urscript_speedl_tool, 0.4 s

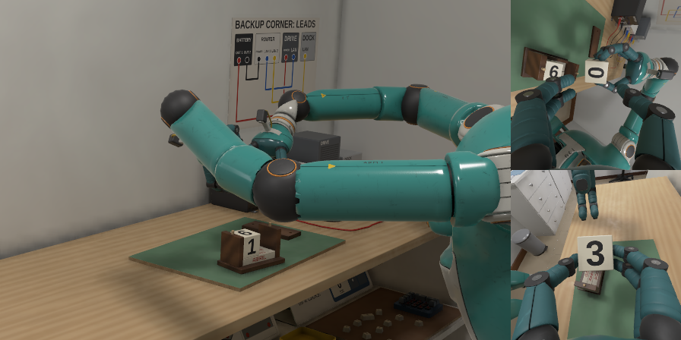R 11 387 1696, -37 56 -74, -86 10 50, 40, tips 0 -29 145, 12 28 146, -12 28 147. L -24 347 1623, 39 56 73, 20 -83 53, 61, tips 0 40 145, 12 -38 146, -12 -38 146. Camera 564, 1 21 98, 100 -5 0

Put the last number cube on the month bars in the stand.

speedl(in_tool([0.011, 0.002, 0.003, 0.05, 0.11, -0.14]), a=5) # right
rq_move(204) # right
set_thumb([0.000, 0.000, 0.000]) # right
set_index([0.000, 0.000, 0.000]) # right
set_middle([0.000, 0.000, 0.000]) # right
speedl(in_tool([0.007, 0.003, 0.023, -0.02, -0.01, 0.02]), a=5) # left
rq_move(130) # left
set_thumb([0.000, 0.000, 0.000]) # left
set_index([0.000, 0.000, 0.000]) # left
set_middle([0.000, 0.000, 0.000]) # left
